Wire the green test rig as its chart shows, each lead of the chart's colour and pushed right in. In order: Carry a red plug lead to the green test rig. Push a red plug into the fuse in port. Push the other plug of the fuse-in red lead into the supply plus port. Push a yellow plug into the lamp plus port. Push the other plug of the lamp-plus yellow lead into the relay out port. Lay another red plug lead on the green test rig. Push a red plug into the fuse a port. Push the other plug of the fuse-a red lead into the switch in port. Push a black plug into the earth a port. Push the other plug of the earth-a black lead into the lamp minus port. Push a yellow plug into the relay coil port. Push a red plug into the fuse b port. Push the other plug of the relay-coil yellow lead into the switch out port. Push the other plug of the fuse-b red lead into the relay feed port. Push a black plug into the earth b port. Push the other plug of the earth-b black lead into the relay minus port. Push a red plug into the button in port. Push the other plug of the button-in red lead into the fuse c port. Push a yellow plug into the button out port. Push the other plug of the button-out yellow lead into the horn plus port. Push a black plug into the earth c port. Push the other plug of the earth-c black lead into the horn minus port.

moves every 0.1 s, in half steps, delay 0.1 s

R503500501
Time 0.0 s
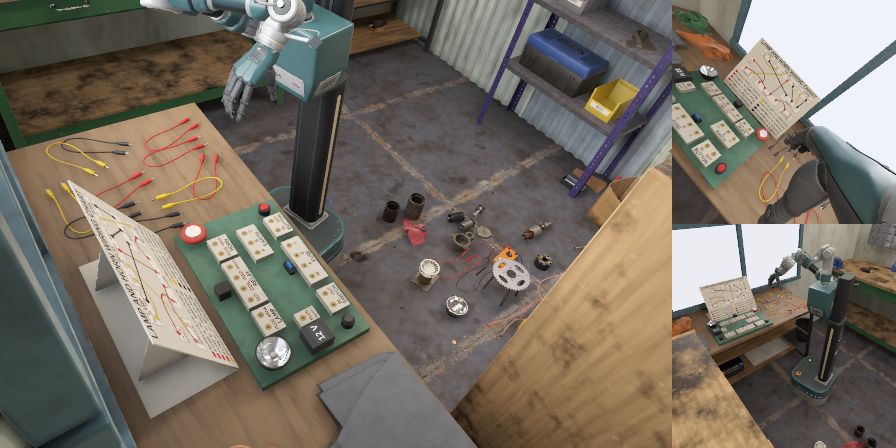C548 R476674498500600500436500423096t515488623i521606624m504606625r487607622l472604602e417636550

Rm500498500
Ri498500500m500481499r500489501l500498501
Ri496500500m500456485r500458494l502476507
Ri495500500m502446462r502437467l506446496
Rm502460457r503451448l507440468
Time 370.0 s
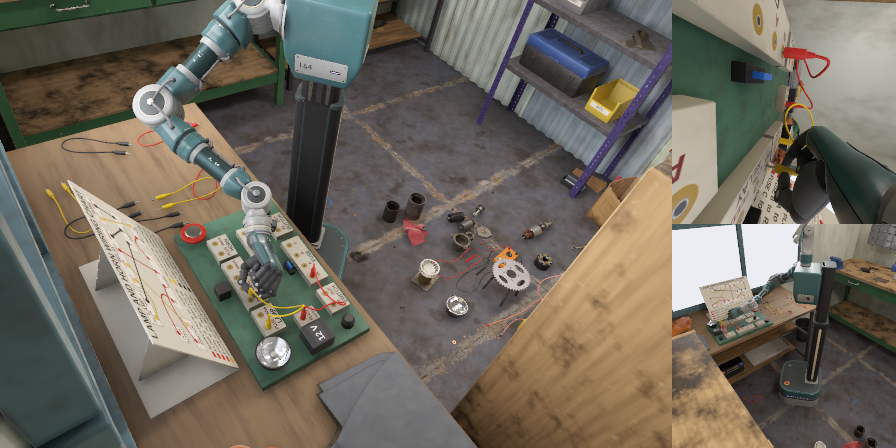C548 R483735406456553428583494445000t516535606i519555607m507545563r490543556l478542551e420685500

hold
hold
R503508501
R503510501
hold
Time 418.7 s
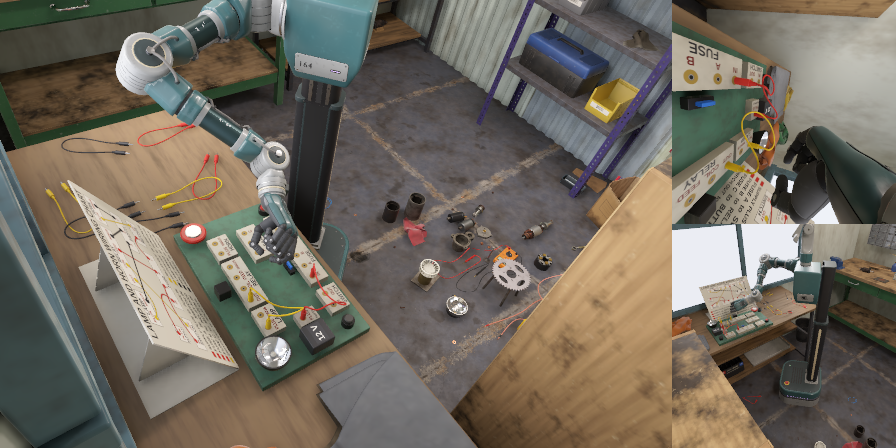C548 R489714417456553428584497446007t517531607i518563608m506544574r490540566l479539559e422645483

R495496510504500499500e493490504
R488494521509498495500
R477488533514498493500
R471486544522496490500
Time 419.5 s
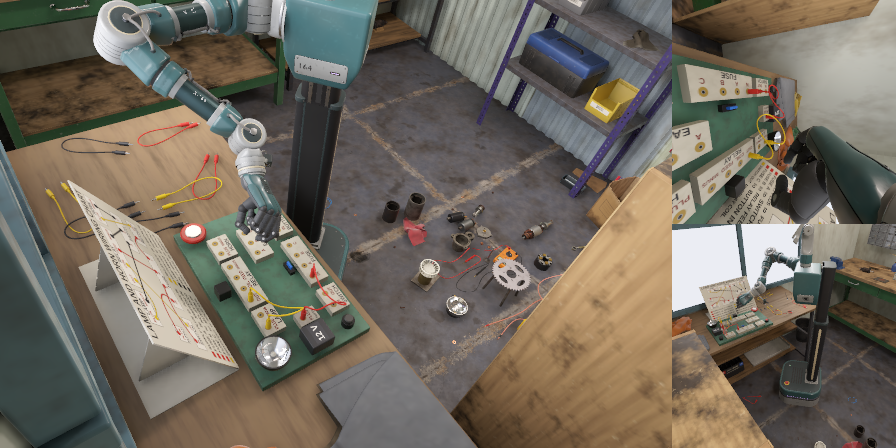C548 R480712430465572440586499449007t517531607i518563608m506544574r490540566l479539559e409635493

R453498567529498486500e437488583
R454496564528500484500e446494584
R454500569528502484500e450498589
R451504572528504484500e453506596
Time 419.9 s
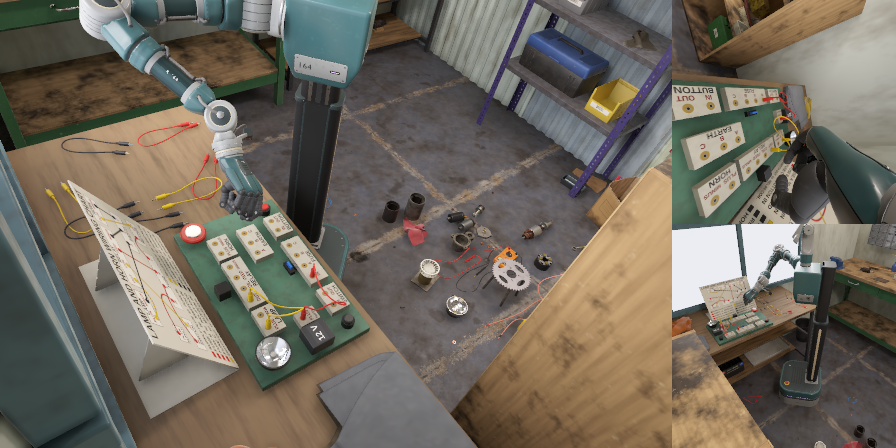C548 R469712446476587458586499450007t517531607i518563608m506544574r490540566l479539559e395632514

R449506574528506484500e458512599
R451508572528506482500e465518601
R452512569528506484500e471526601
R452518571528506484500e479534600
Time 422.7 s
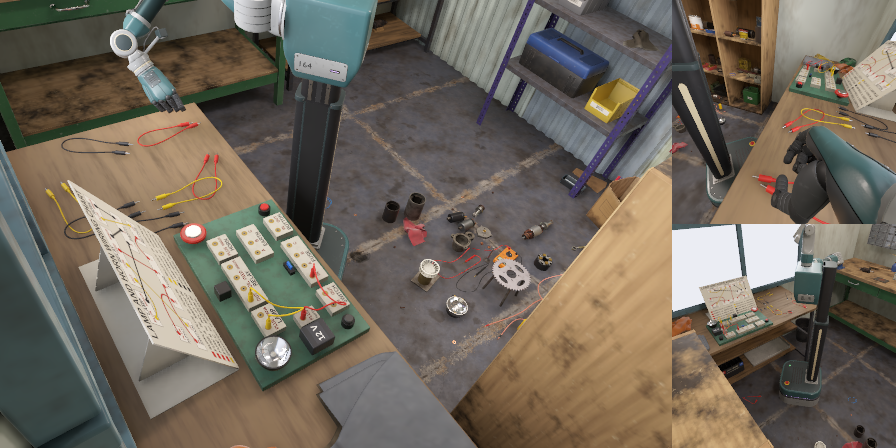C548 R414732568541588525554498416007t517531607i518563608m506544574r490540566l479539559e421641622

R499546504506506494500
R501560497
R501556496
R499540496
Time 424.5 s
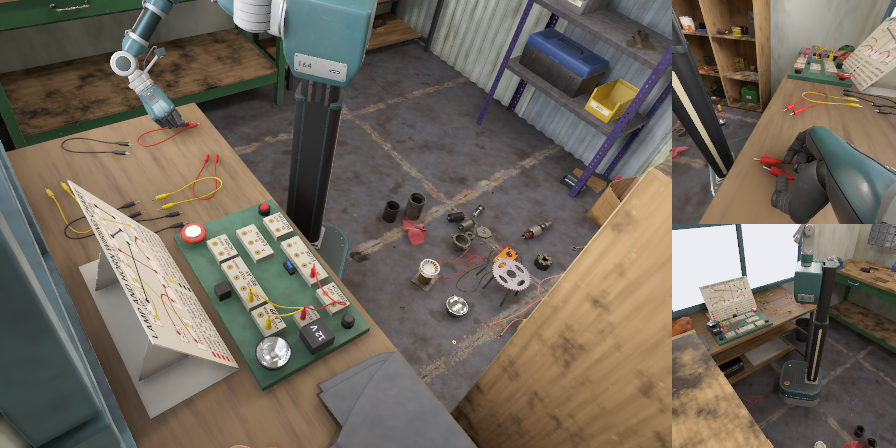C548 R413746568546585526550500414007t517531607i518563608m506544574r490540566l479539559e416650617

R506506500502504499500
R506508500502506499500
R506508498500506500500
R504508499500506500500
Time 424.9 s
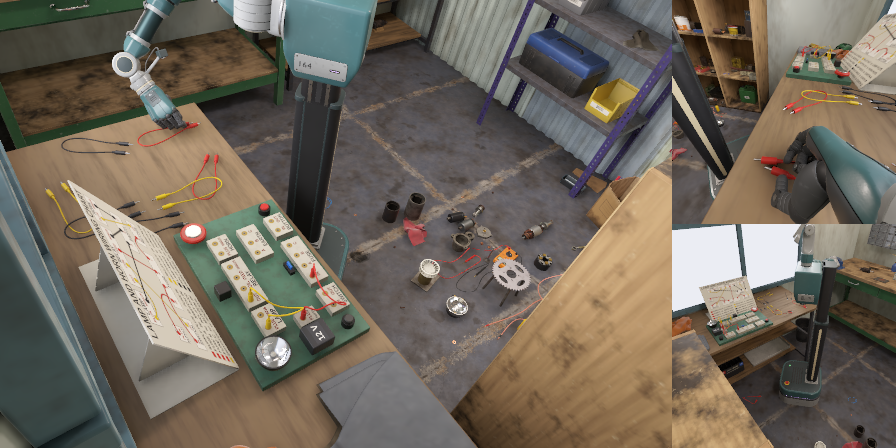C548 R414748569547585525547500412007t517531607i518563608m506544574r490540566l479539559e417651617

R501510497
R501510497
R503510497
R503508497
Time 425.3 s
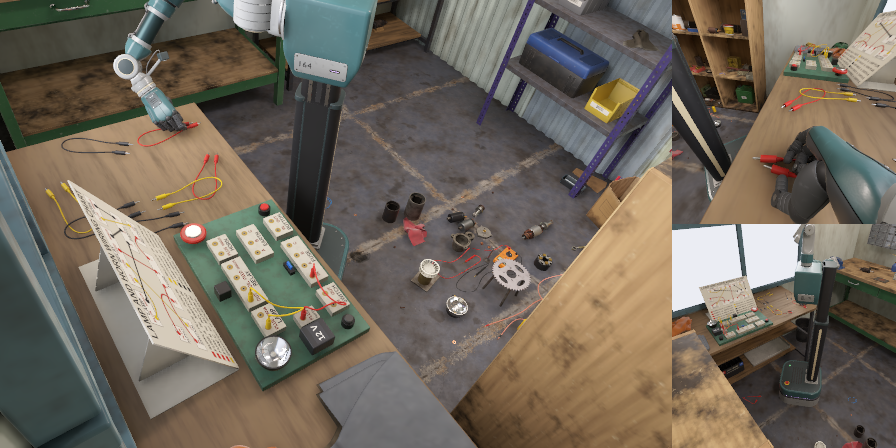C548 R414750568547585524546500411007t517531607i518563608m506544574r490540566l479539559e417652617

R501508496
hold
R501504497
hold
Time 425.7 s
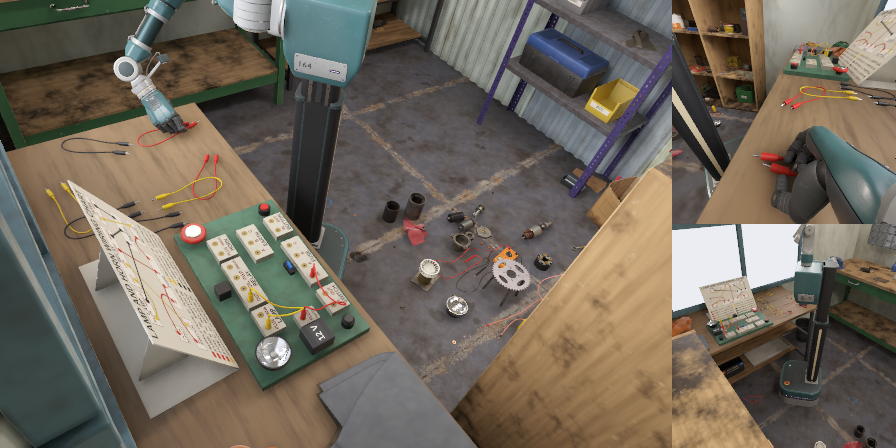C548 R414751568547585524546500411007t517531607i518563608m506544574r490540566l479539559e416653617

R504502499
R504504499
Ri500501500
R502498499i500501501
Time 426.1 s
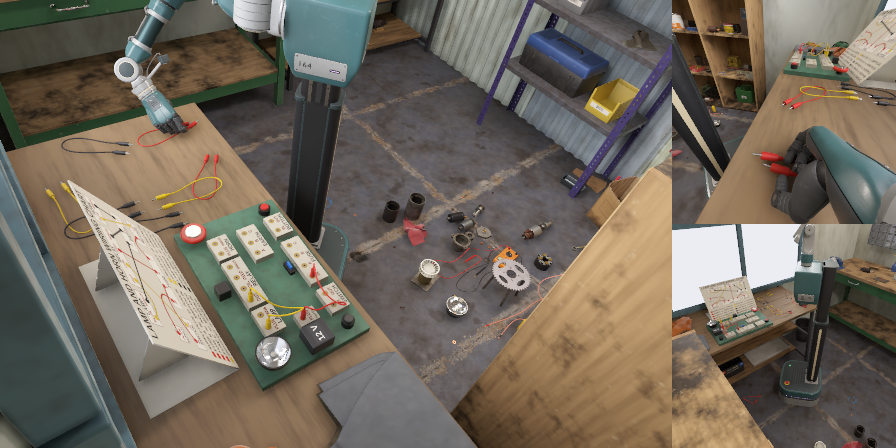C548 R415751568547585524546500411007t517531607i518563607m506544574r490540566l479539559e416653616

hold
hold
hold
Ri499501501
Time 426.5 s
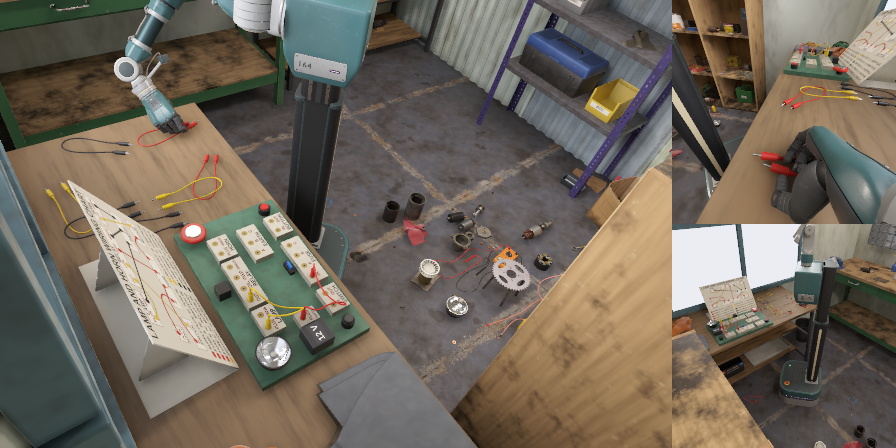C548 R415751568547585524546500411007t517531607i518563608m506544574r490540566l479539559e416653617

hold
hold
Ri500500501
R504500499t500505500i500495500
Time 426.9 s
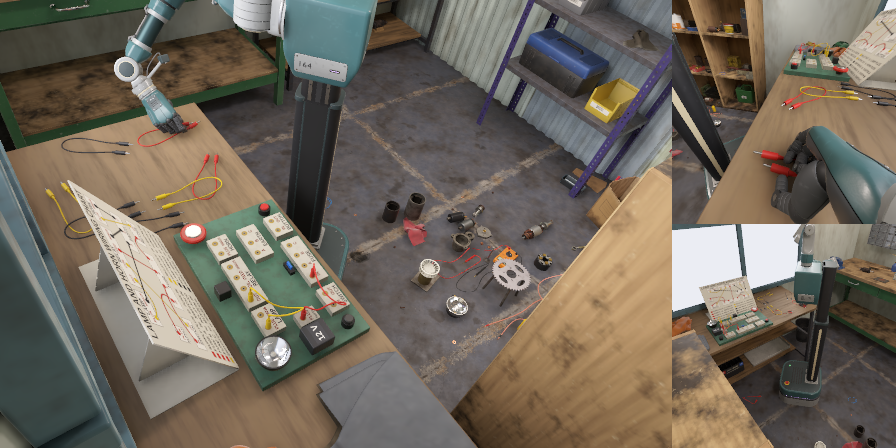C548 R415751568547585524546500411008t517531607i518563608m506544574r490540566l479539559e416653617

hold
Ri501494500
Ri501495500
Rt500497499i500499499
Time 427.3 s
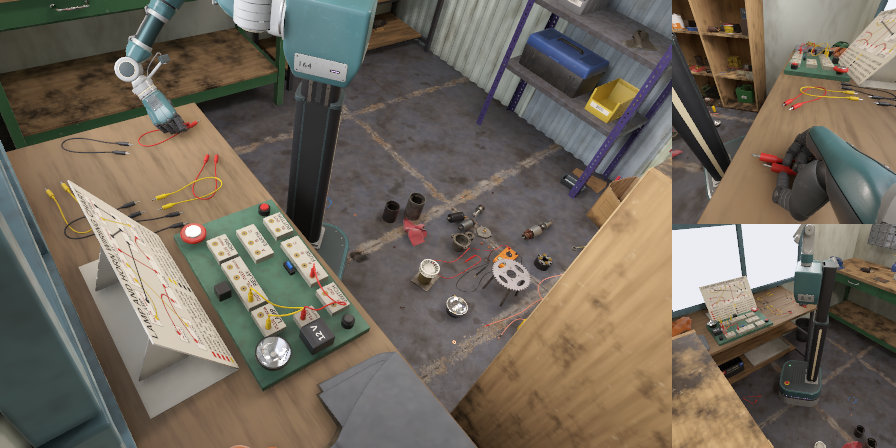C548 R415751568547585524546500411001t517535607i518558609m506544574r490540566l479539559e416653617

R502502499t501501498i501496498m500500499
Rt501505496i501493496m500500497r500500497l500500498
Rt501508496i501492496
Rm500500497r500500497l501500497
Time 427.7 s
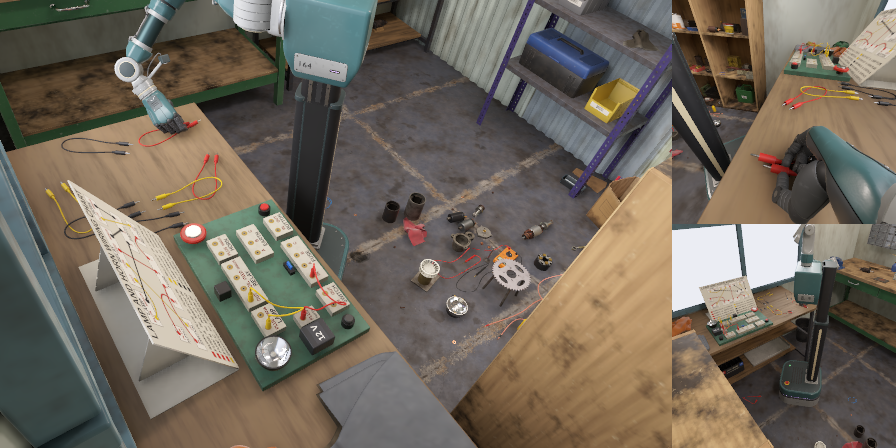C548 R415751568547585524546500411001t518534606i519556607m507544572r490540564l479539558e416653617

Rt500506497i501494497m500500497r500500497
Rt500504499i501496499m500500497l501501498
R502502499t500503499m500500497r500500497l500500498
Rt500504499m500500497l500500498
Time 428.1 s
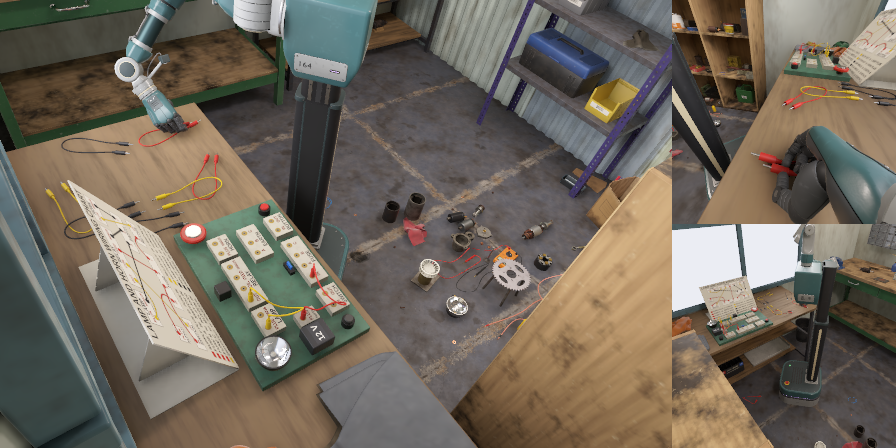C548 R415751568547585524546500411001t518535606i519556608m507544569r490540561l479540555e416653617

Rt500505498i500495498m500500497r500501497l500500498
R502500499t500506498m500500497l500501498
Rt500507497i501494497m500500497
Ri502493496m500501498r499501498l500501499
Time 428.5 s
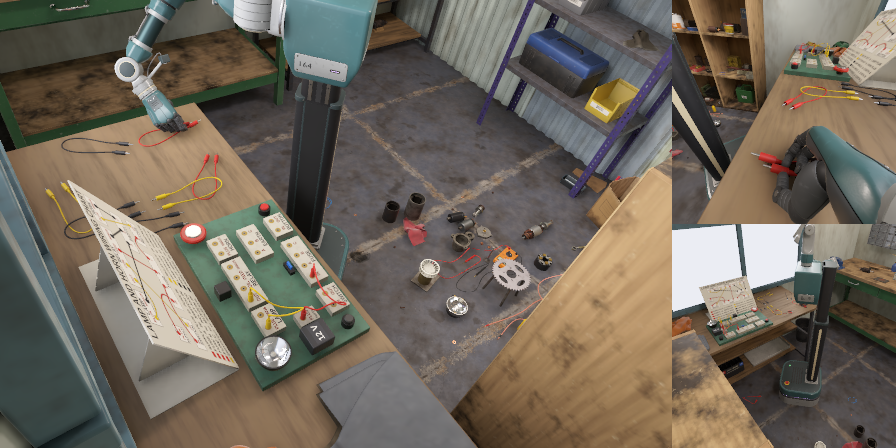C548 R415751568547585524546500411000t518535606i519556608m507544565r490541558l479540553e416653617

R502502499t501508496i502492496l500501499
Rm500501499r500501499
Rr500502499l500501499
hold
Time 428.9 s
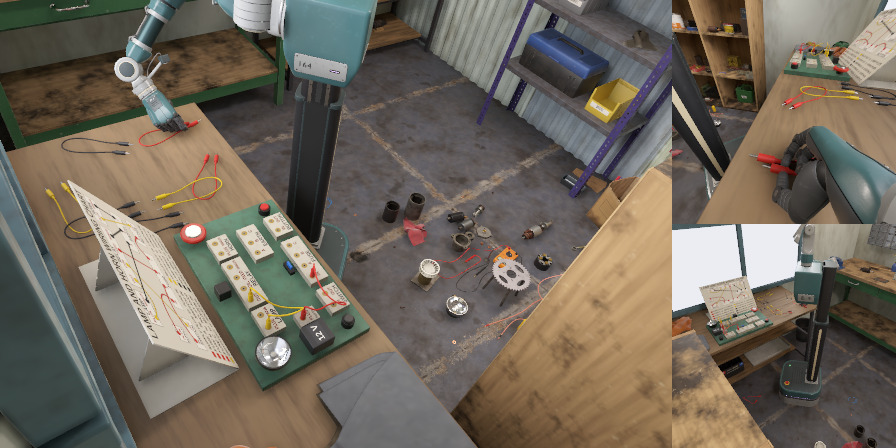C548 R415751568547585524546500411001t518535606i520556608m507545563r490543556l478542551e416653617

hold
R502496499
R502492499
R501486497t500507497i500493496
R501480496t500505498i500495497
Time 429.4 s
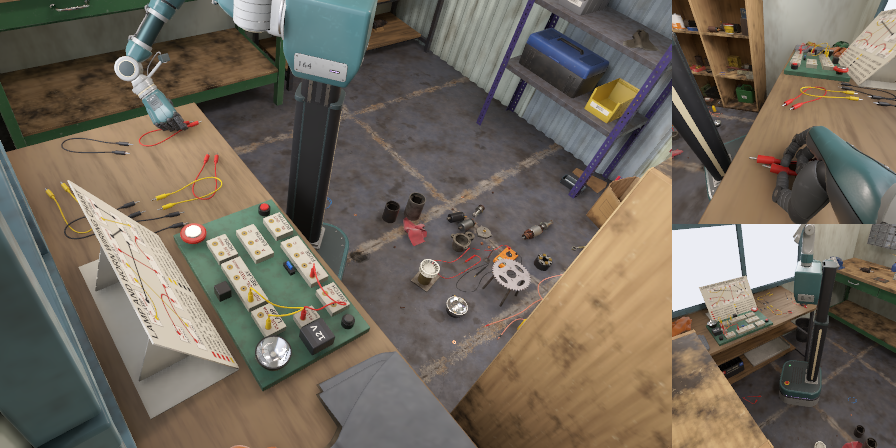C548 R415751568547585525546500411001t518535606i520556608m507545563r490543556l478542551e416653617

R501472496t500504499i500496498m500500501r500500501
R501468497r500499501l501499501
R501478497m500499502r500499501
R501490497r500499501
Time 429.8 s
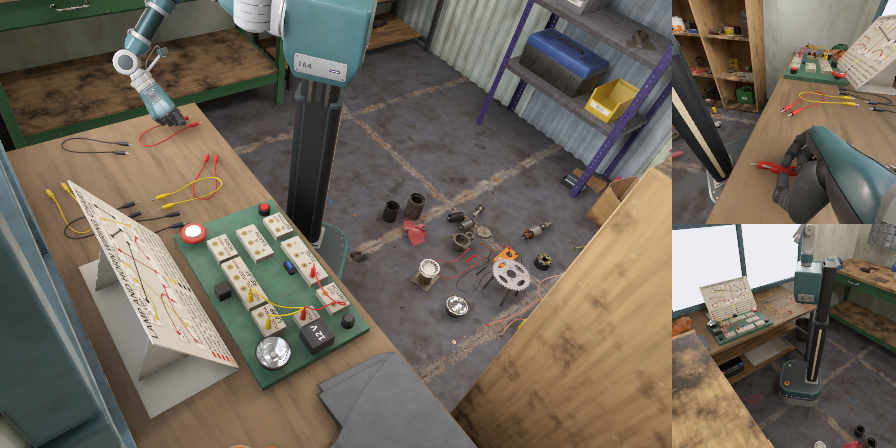C548 R415745568547585525546500411001t517535607i519556608m507545564r490542557l479541552e417649618

hold
hold
R501496497t501505497i501495497l500500501
R499490496t501508496i501492496
R498488494t501510495i502490495m500500499r500501499l500501500
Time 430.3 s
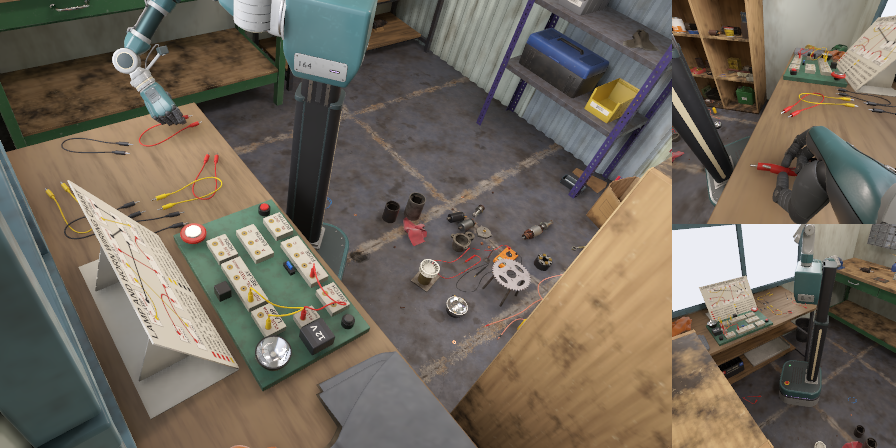C548 R415744568547585525546500411000t517535607i519556608m507544565r490542557l479541552e417649618

R497488492i502490494m500501499l500501499
R499488492
R499486492t501509496i501491495m500501499l500500499
R497482491r500500499
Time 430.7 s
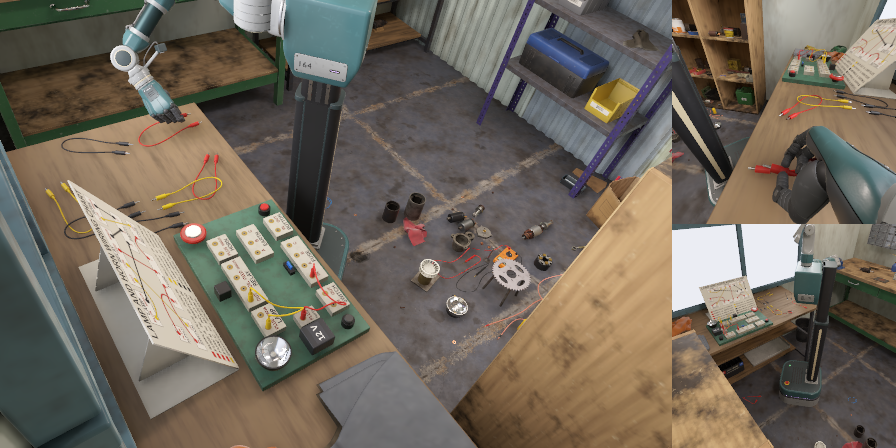C548 R414742567547585524546500411000t518535607i519556608m507545564r490543557l478542552e417647618

R494482489
R494480487
R494480487
R495476485
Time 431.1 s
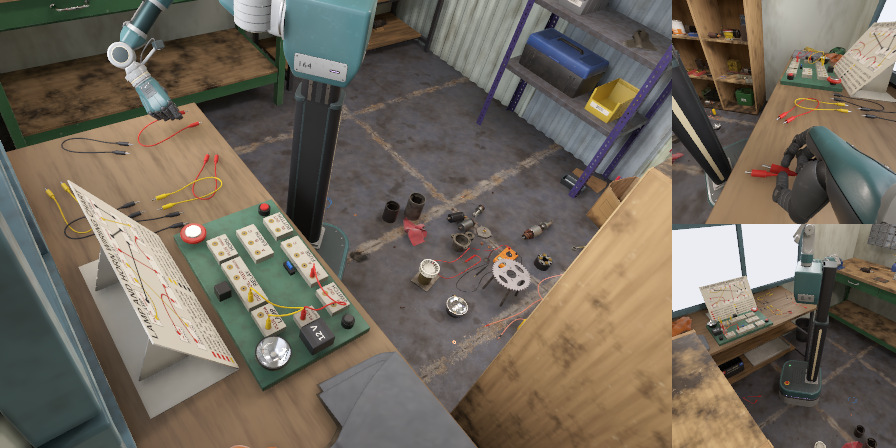C548 R412738565547585524546500411001t518535607i519556609m507545563r490543556l478542551e417646618

R494472481
R493468479
R491466480
R489462480
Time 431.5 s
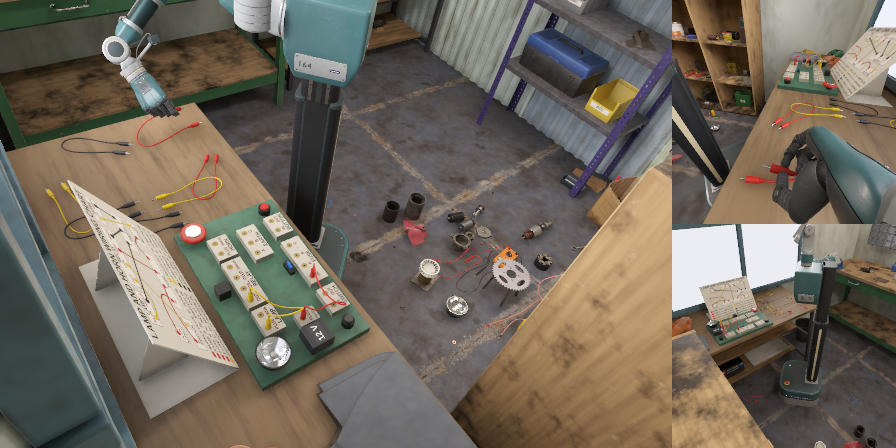C548 R411733562547585525546500411001t518535607i519556609m507545563r490543556l478542551e416643618

R488458479
R488454477
R487450475
R485446474500498500500
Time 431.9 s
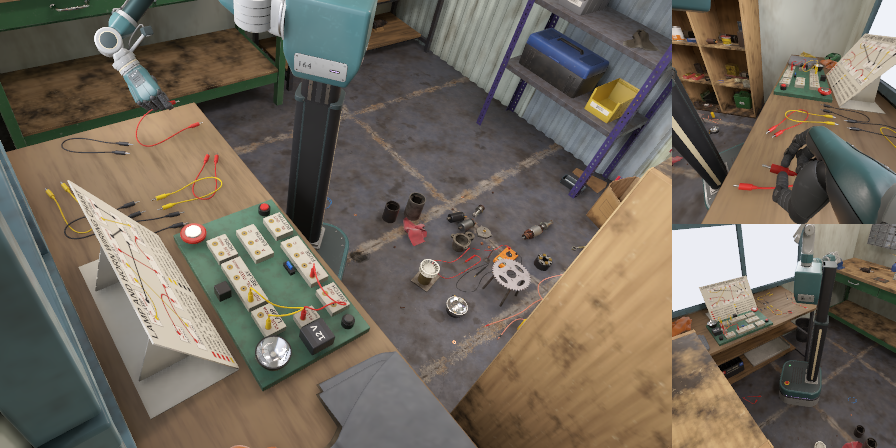C548 R408723557547585524546500411001t518535607i519556609m507545563r490543556l478542551e416640617

R485442474500496500500
R485438469500494500500
R485434467500492500500
R486430465502492499500
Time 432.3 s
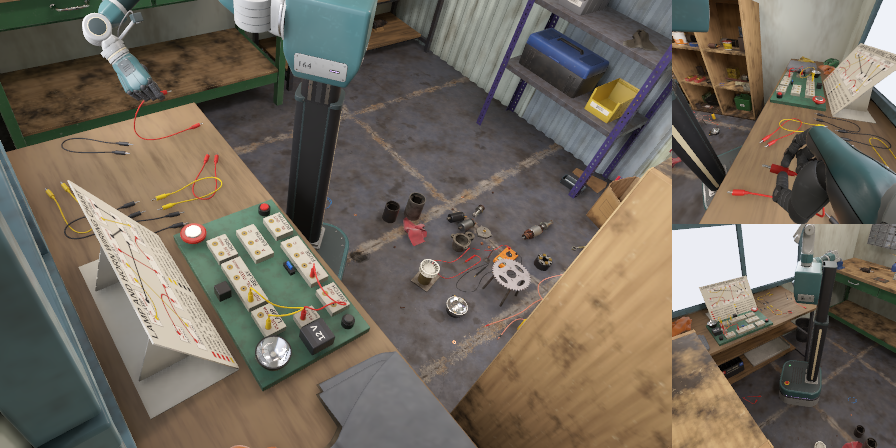C548 R405713553546585525548500412001t518535607i519556609m507545563r490543556l478542551e414637616

R485426463502492499500
R486422458500492500500
R485420455500492500500t501511494i501490493
R485422450499492498500t501512493i501488492
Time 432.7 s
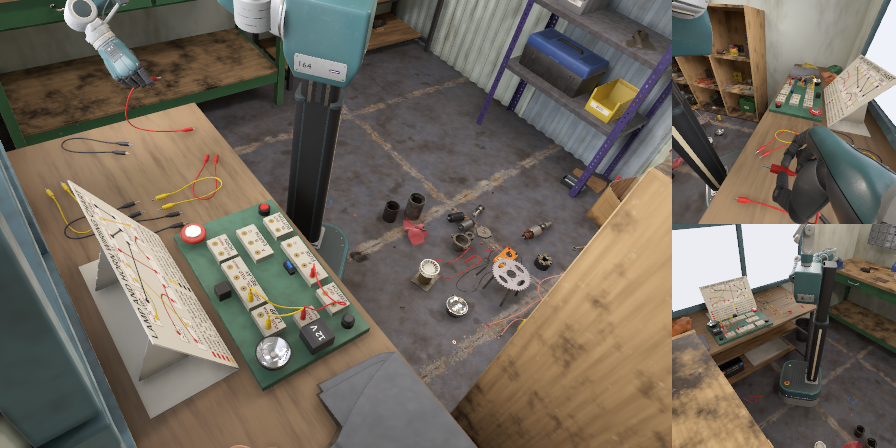C548 R401698545544585528553500415001t518535607i519556609m507545563r490543556l478542551e411635613

R486424448501490497500t501511494i502489493
R487422443502490499500t501509495i501490494m500500499
R488418439500490500500t501511494i498489493
R494416432500490500500t503513492i499487491e456512439
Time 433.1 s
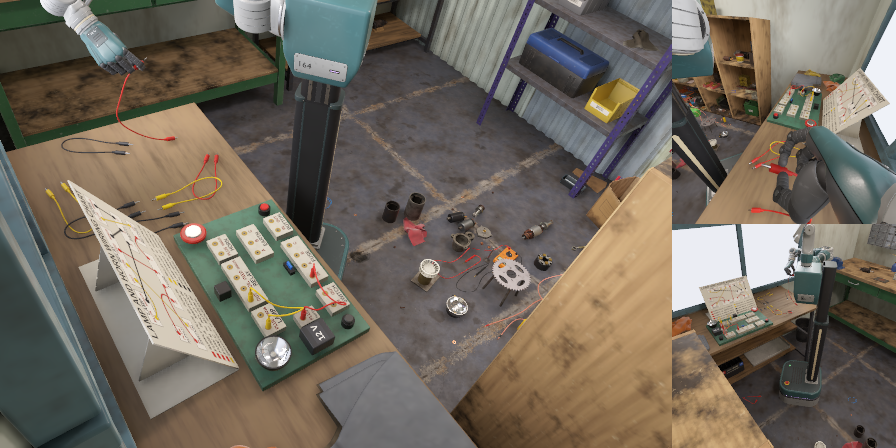C548 R397681535543585532559500419000t517535607i522555609m507545563r490543556l478542551e404634605

R501414423500488500500t503516491i503486491
R506416420500488500500t503518489i504485489
R510420418500488500500t503520488i504483488
R522432423500488500500
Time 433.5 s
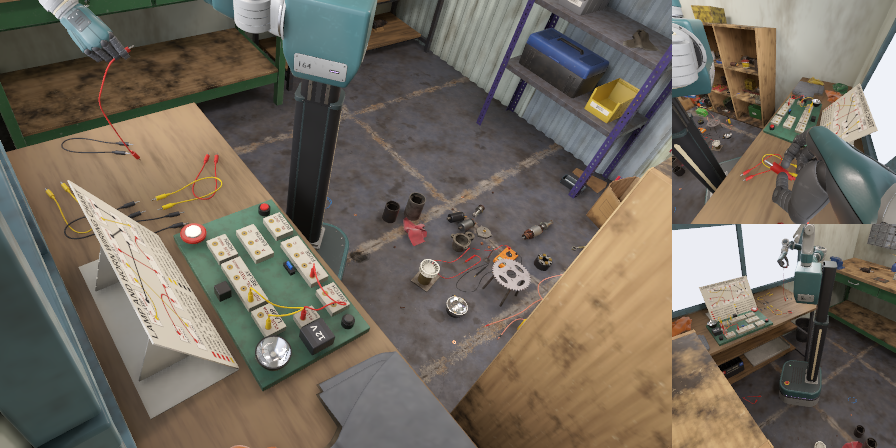C548 R397662518540585535566500425001t518534607i518556608m507545562r490543556l478542551e393636587

R536446424500488500500i504483488
R548464429500492500500t502516490i503487491
R557476432500496500500t501511494i502491495r499501499l500501499
R569486434
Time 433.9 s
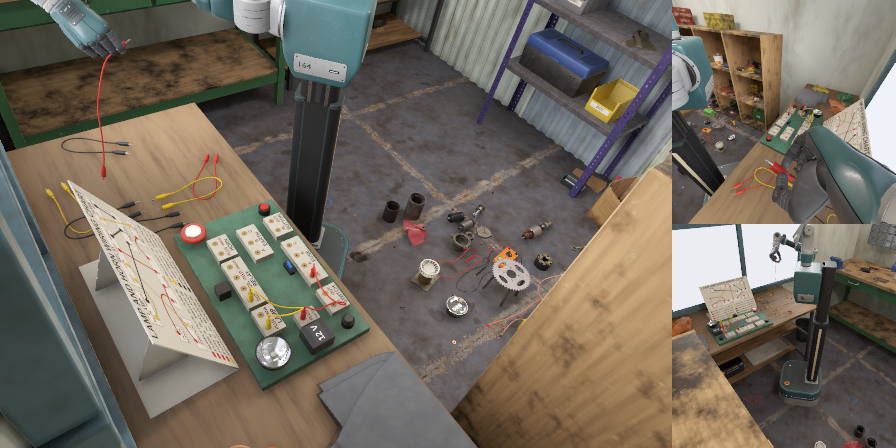C548 R402652504537585538571500429001t518534608i519555608m507545562r490543556l478542551e388638574

R576488432t501510494i501492495
R582486430t501511494i501491495l501500500
R584484429t502513492i502489493
R585486433t502515491i503488492
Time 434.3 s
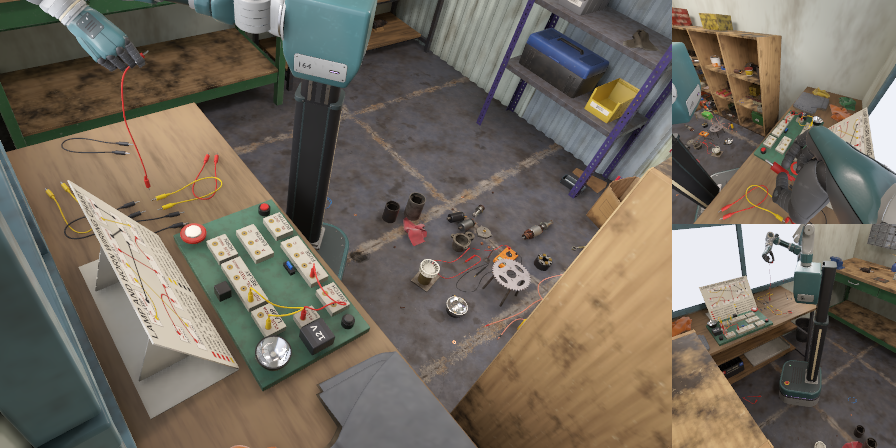C548 R419649488537585538571501430001t518534607i519556609m507545562r489544555l478543550e386639558

R582488436t502516490i502486491
R579494439t502518489i502485490
R576500443t503520488i504484489
R570500451t503518489i503485490
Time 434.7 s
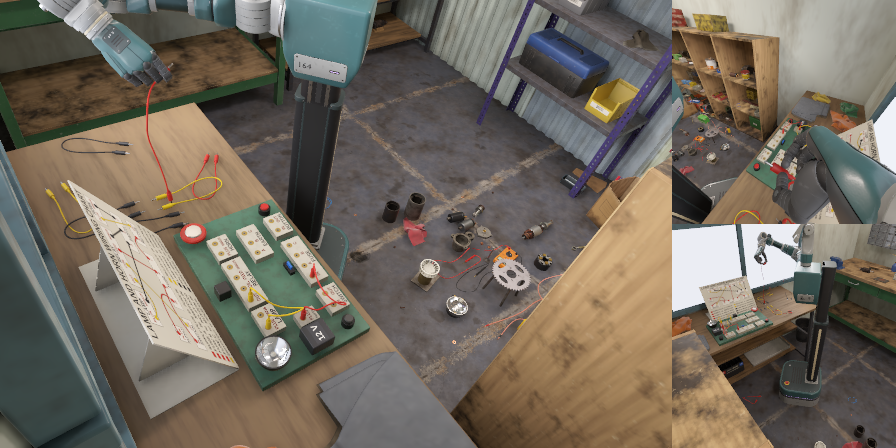C548 R433648476537585538571501430001t517534607i519555608m507545562r489544555l478542550e386640546

R567498460t503516490i503486491
R564496472t502512493i502490494
R566496482t501510494i502492495
R566498488
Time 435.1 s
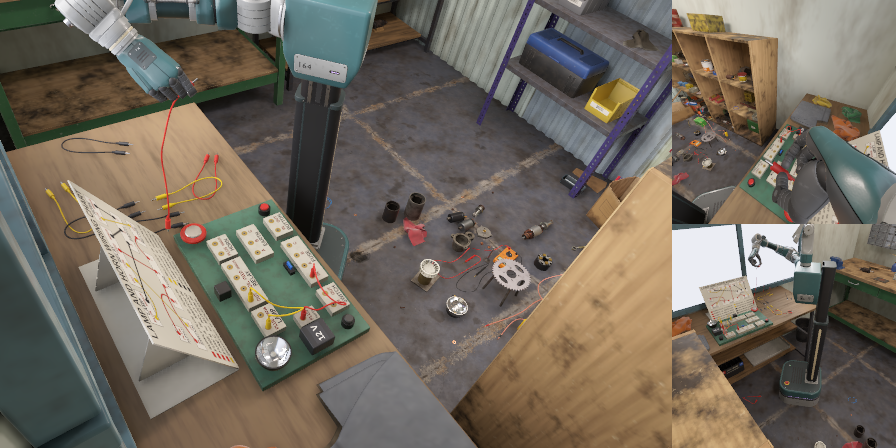C548 R446648467537585538571501430001t518534607i519555608m507545562r489544555l478542550e387641534

R564500491
R563498493
R563498498
R559498501
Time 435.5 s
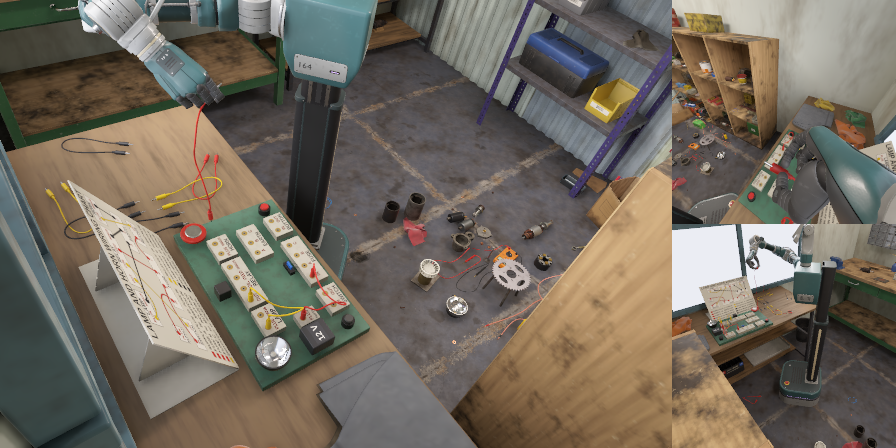C548 R459647464537585538571501430001t518534607i520555608m507545562r489544555l478542550e389642527

R556498504
R553496505
R551498508
R547500507
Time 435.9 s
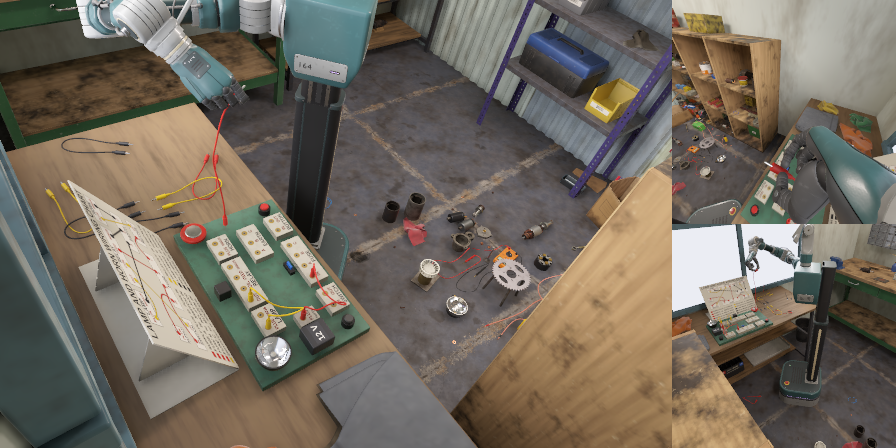C548 R470647464537585538571501430001t518534607i520555608m507545562r489544555l478542550e391642522

R538502506
R523500505
R510500503
hold
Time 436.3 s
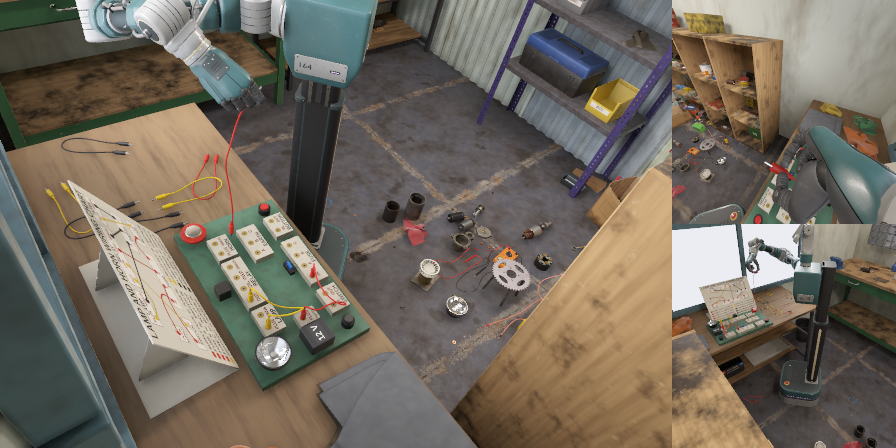C548 R478647465537585538571500430001t518534607i520555608m507545562r489544555l478542550e392642518

hold
hold
hold
R506498504
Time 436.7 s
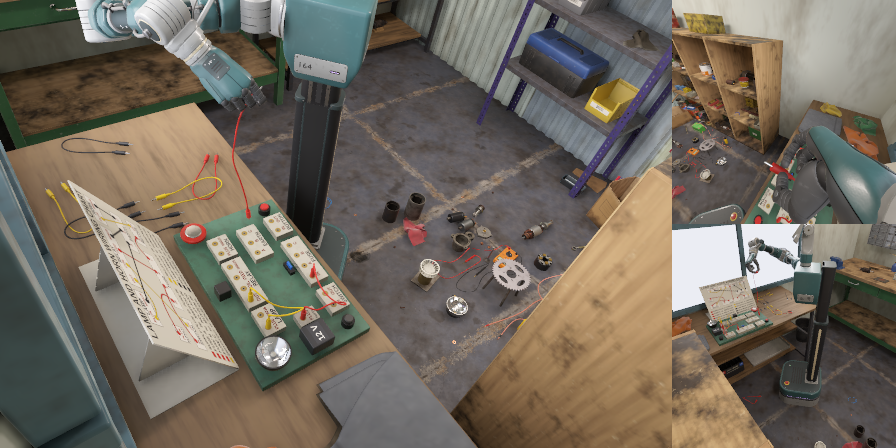C548 R478647465537585538571500430001t518534607i520555608m507545562r489544555l478542550e392642518

Re493474517
Re493474517
hold
Ri500493496
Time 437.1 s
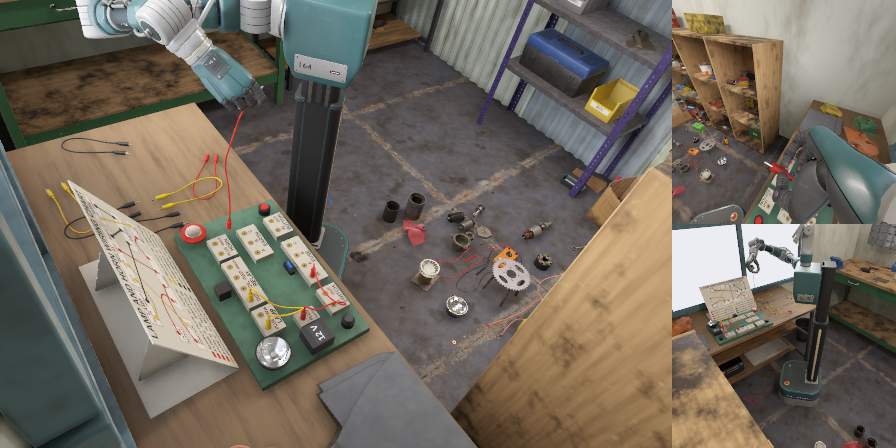C548 R478647465537585538571500430001t518534607i520555608m507545562r489544555l478542550e392639519

R503500501
R503500501
R508500504
R519502506
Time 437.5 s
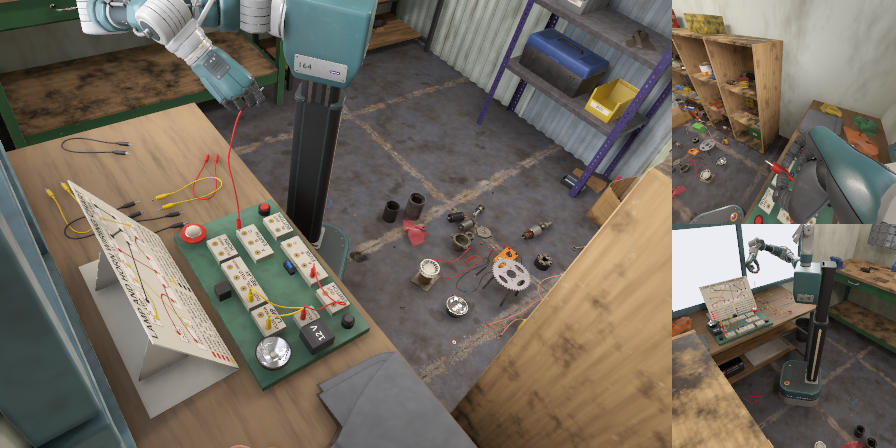C548 R478647466537585538571500430001t518534607i519556608m507545562r489544555l478542550e392638520

R528502507
R530502507
R527500506
R525500506
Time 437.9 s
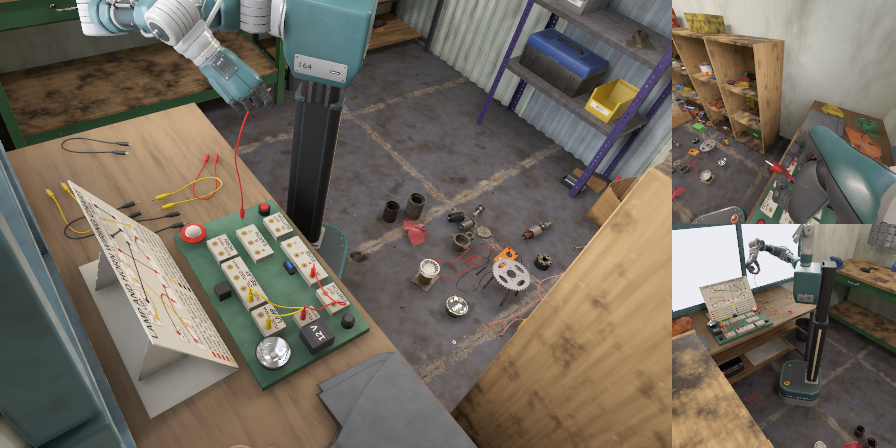C548 R482648466537585538571500430001t518534607i519556608m507545562r489544555l478542550e393638518

R521500506
R519500506
R516500505
R516500505
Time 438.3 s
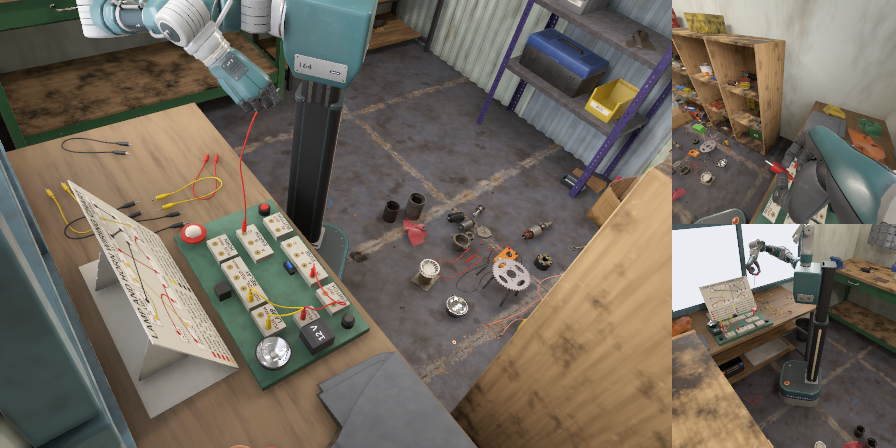C548 R486648467537585538571500430001t518534607i519556608m507545562r489544555l478542550e393638516

R514500504
hold
R505498502
hold
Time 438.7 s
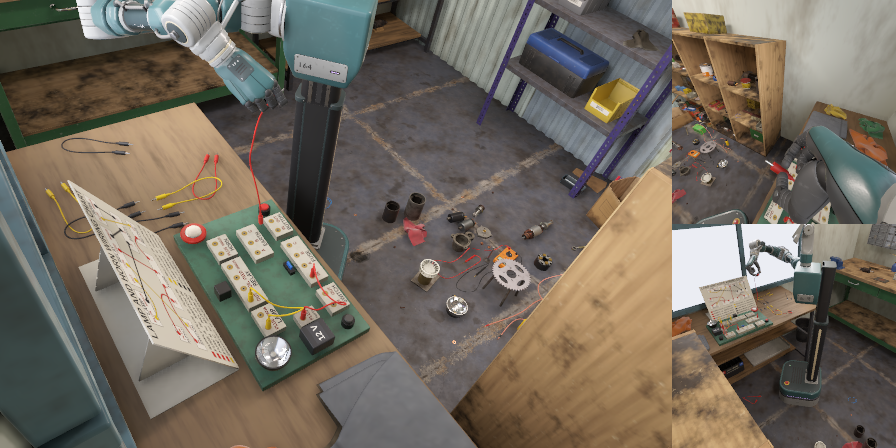C548 R488648468537585538571500430001t518534607i519556608m507545562r489544555l478542550e394638515

hold
hold
hold
hold
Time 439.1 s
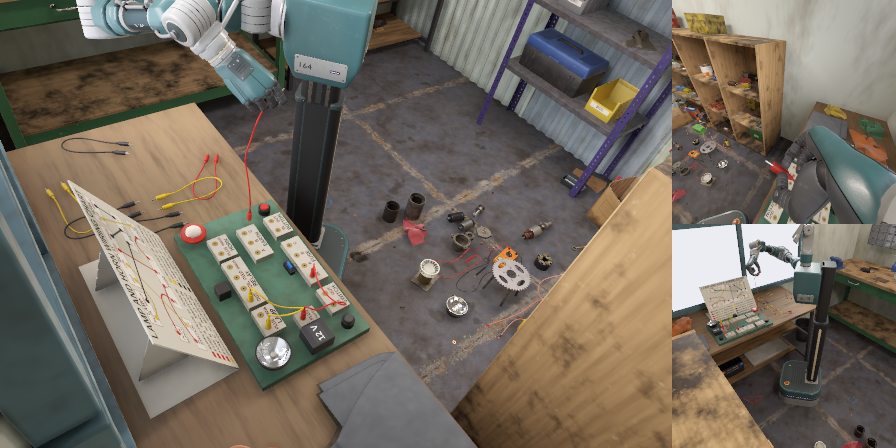C548 R488648468537585538571500430001t518534607i519556608m507545562r489544555l478542550e394638515

hold
hold
hold
hold
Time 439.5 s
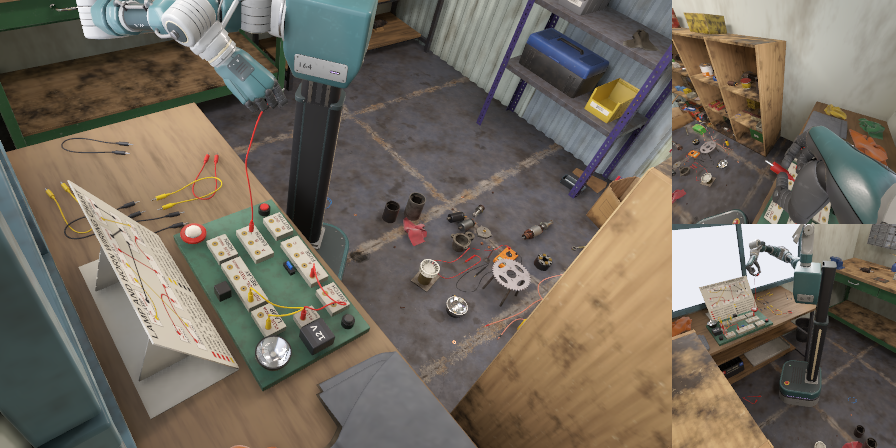C548 R488648468537585538571500430001t518534607i519556608m507545562r489544555l478542550e394638515

hold
hold
hold
hold
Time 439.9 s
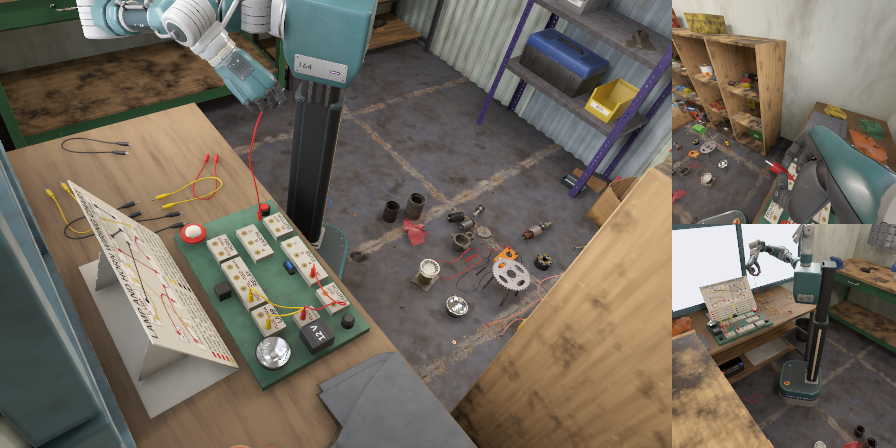C548 R488648468537585538571500430001t518534607i519556608m507545562r489544555l478542550e394638515

hold
hold
hold
hold
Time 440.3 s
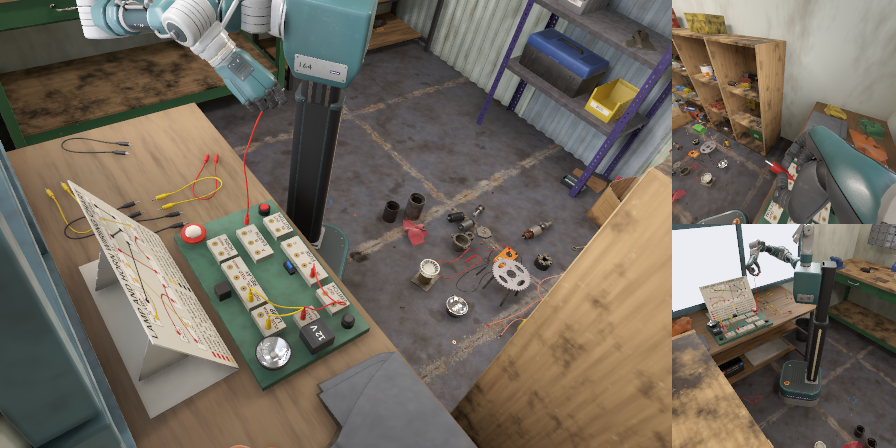C548 R488648468537585538571500430001t518534607i519556608m507545562r489544555l478542550e394638515

hold
hold
hold
hold
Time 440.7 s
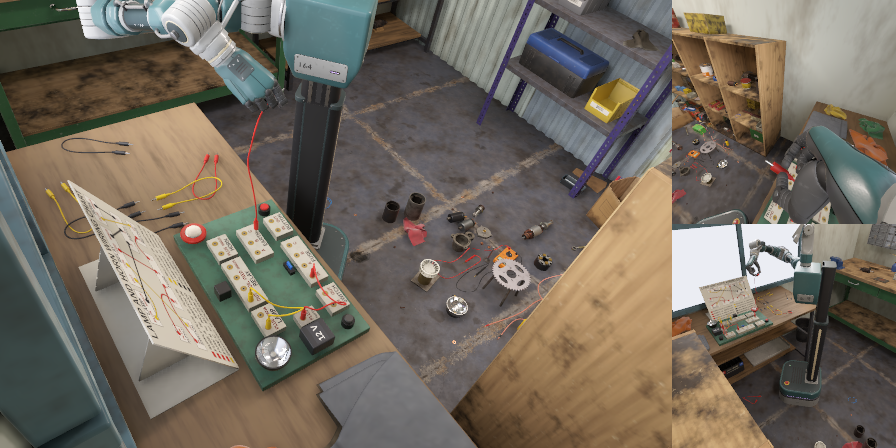C548 R488648468537585538571500430001t518534607i519556608m507545562r489544555l478542550e394638515

hold
hold
hold
hold
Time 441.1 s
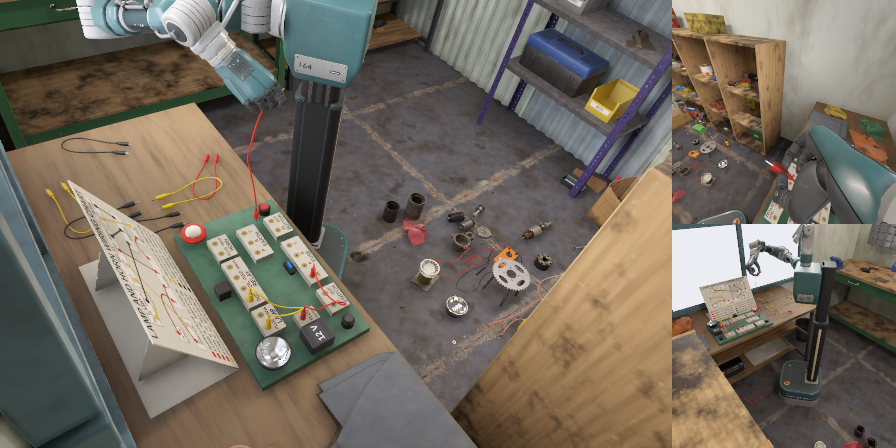C548 R488648468537585538571500430001t518534607i519556608m507545562r489544555l478542550e394638515

hold
hold
hold
hold
